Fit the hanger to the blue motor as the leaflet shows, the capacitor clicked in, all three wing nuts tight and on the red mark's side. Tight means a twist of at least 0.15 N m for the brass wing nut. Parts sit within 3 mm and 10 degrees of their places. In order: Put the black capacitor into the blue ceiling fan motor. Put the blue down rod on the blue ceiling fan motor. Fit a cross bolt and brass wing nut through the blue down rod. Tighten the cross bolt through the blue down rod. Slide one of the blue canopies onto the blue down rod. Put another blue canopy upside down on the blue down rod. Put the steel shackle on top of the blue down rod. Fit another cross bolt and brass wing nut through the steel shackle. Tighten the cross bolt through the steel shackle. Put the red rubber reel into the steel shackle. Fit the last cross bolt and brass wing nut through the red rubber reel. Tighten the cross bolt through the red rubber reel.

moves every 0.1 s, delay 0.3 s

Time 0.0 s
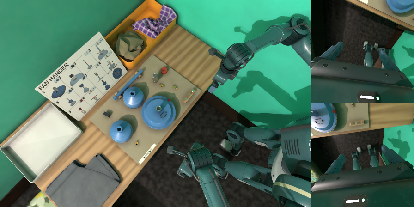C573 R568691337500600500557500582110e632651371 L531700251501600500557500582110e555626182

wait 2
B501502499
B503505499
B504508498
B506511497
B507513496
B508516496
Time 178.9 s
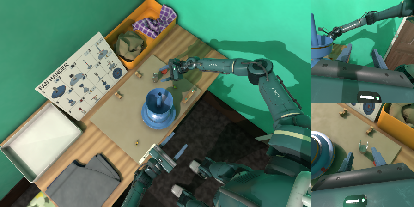C573 R507740368429571504492486599055e600662332 L525693271570491571571499430060e463650178

R500500499497502500500
hold
hold
hold
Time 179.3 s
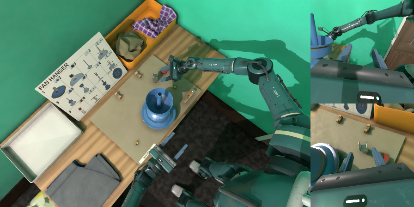C573 R507740367429571504505500600055e600661333 L525693271570491571571499430060e463650178

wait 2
R497502501500502500500
R494505502500504500500
R490510502501506500500
R487514503501508500500
R485516502500507500500
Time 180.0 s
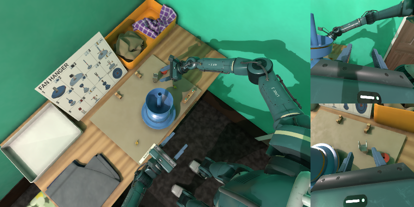C573 R507741368429571504507500600055e599661333 L525693271570491571571499430060e463650178

R486515502500505500500
R487513502
R489510503
R493507501
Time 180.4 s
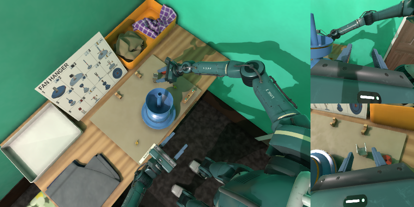C573 R502746369430571511516500599055e593664331 L525693271570491571571499430060e463650178

R497503500
hold
hold
R500500500500500500460
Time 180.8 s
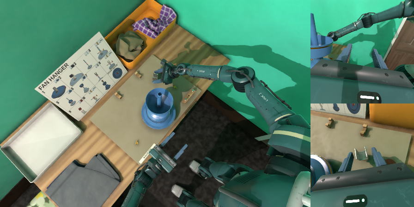C573 R497750370430571513518500598055e587669327 L525693271570491571571499430060e463650177

R500500500500500500460
R500500500500500500460
R500500500500500500460
R500500500500500500464
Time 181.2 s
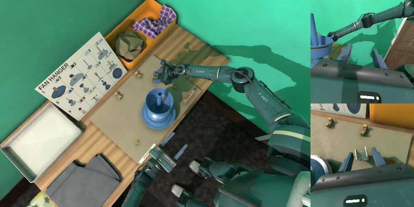C573 R497750369430571513518500598054e586669327 L525693271570491571571499430060e463650177

hold
hold
hold
R500497500
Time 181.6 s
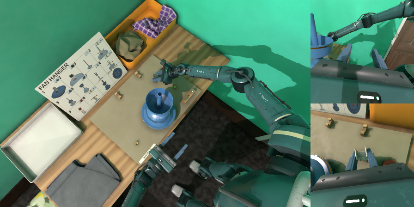C573 R497750369430571513518500598028e586669327 L525693271570491571571499430060e463650178

R500492500
R498481500500501502500
R495471499500501504500
R489459496500502508500
R483450493500504512500
R481445492500505515500
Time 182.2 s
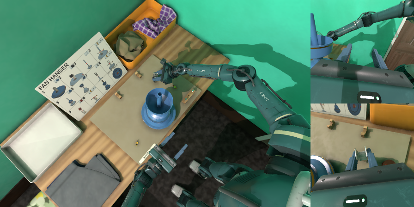C573 R497747369430570513518500598028e588666329 L525693271570491571571499430060e463650178

R482443491500505515500
R484443491500506515500
R485444491500506514500
R487444491499507513500
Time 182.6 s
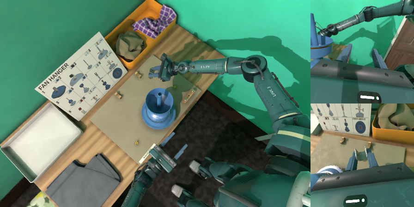C573 R492731367422561517522502597028e593656334 L525693271570491571571499430060e463650178

R489444490499507512500
R491444489498508511500e500465501 Le500500500
R492444488497508510500
R493445487497509509500
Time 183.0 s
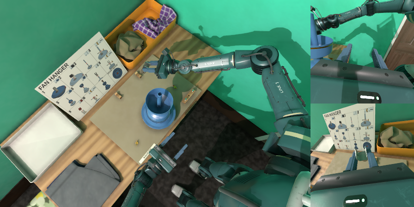C573 R485707364413543524530507595028e596644336 L525693271570491571571499430060e463650178

R496446486496509507500
R498447484495509506500e506478498
R500448482495509504500e505479497
R503451478494510501500e504477496
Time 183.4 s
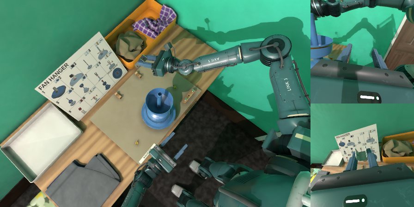C573 R481681359411529535541517590028e596631336 L525693271570491571571499430060e463650178

R506454472493509498500e502473494
R511463466492508493500
R515472462493506488500
R519484460494504484500
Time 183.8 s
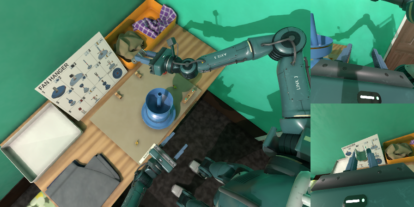C573 R481659351415527545551526582028e598620335 L525693271570491571571499430060e463650178

R522496460496501481500e498468486
R524507463497499480500e497473487
R525515467499498480500e496479489
R524521472501497481500e494486491
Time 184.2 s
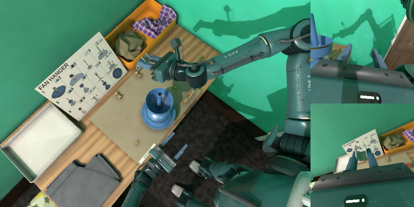C573 R487647336425544549563525574028e598607330 L525693271570491571571499430060e463650178

R522525476502496483500
R515524484501497488500e491503500
R508521491500499494500e492511505
R503517497500500498500e494512506
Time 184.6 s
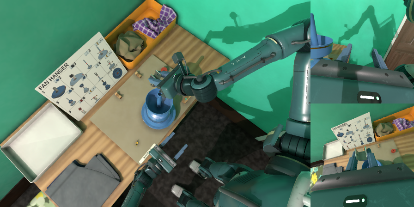C573 R497652321439564546565508575028e597598326 L525693271570491571571499430060e463650178

R501513499
R499507500
hold
R500501500
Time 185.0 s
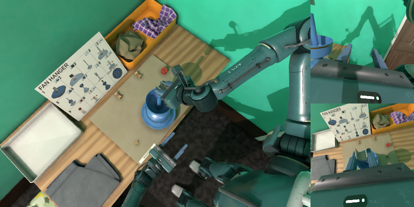C573 R502661317446571545564500577028e594600327 L525693271570491571571499430060e463650178

R500500500
hold
hold
hold
R499503501
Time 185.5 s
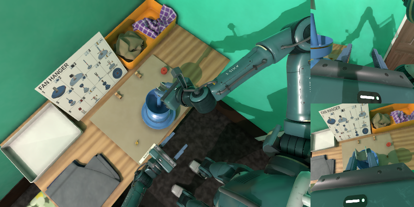C573 R502663317446571545564500577028e593601327 L525693271570491571571499430060e463650178

R498506502499500500500
R499508502
R499507502
R500506501
R500504500
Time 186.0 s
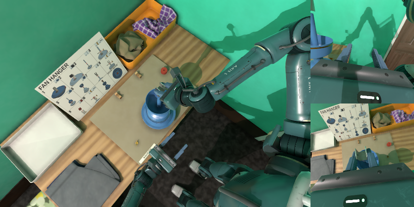C573 R501665317446571545564500577028e593602327 L525693271570491571571499430060e463650178

R500503500
hold
hold
hold
